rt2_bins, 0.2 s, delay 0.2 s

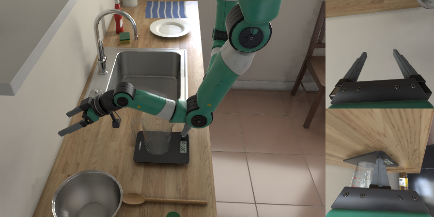R 132 36 949, 44 58 -68, -79 61 0, 0. L 535 200 1147, 84 0 -54, 0 100 0, 80. Camera 177 913 1857, 4 -75 -66, -100 -5 0

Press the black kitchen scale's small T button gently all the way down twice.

0 128 127 122 128 128 128 255 128 128 128 128 128 128 0
